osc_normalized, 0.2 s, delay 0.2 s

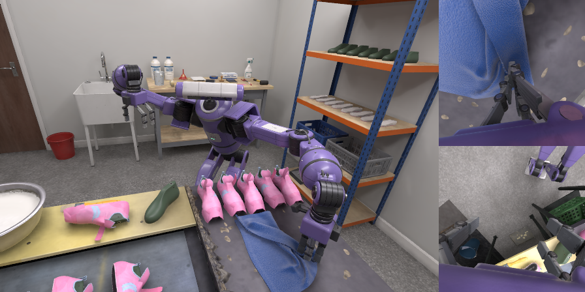R 412 -263 214, 0 0 -100, 0 100 0, 128. L 610 632 19, -1 0 -100, -98 18 1, 2. Camera 1222 578 663, -81 -38 -45, -45 89 5

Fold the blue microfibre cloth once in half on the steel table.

[0.000, 0.000, 0.000, 0.000, 0.000, 0.000, -1.00, 0.012, -0.014, 0.111, 0.000, 0.000, 0.000, 0.92]
